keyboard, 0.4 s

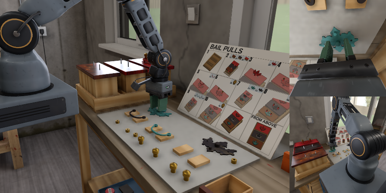R 53 341 901, 0 100 0, -63 0 78, 32. Base. Camera 376, 0 32 95, 100 0 0

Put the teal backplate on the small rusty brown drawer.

> f9 x32
